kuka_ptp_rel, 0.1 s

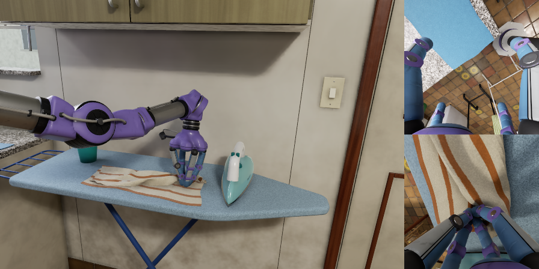R joints 55 34 34 67 -137 83, 597 -650 904, -23 6 -97, 48 -86 -17, 0, tips 0 -7 182, 12 -1 180, -1 12 182, -10 2 184. L joints -1 137 118 -70 81 -93, 444 406 1199, 0 0 -100, 0 -100 0, 195, tips 0 110 179, 110 0 179, 0 -110 179, -110 0 179. Camera -268 -806 1345, 95 11 -30, 13 -99 3

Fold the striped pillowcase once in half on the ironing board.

R: PTP_REL {A1 -1.14, A2 0.65, A3 2.27, A4 3.04, A5 -2.68, A6 2.33}
R: SET_thumb({thumb_x 0.0, thumb_y 1.0, thumb_z -0.3})
L: PTP_REL {A1 -0.08, A2 0.08, A3 -0.06, A4 0.09, A5 -0.06, A6 -0.04}
